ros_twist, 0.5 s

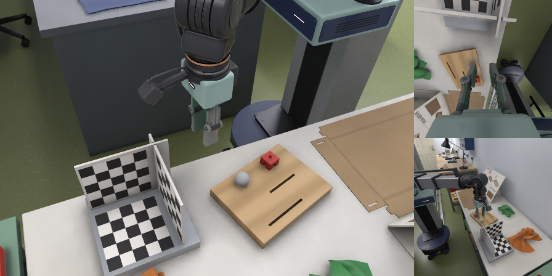R 613 500 168, 0 -1 -100, 13 -99 1, 27. Camera 799 894 615, -30 -61 -73, -91 41 3

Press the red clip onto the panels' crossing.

twist: {linear: {x: -0.192, y: 0.019, z: -0.112}, angular: {x: 0.01, y: -0.02, z: 0.18}}
gripper: {position: 0.027}
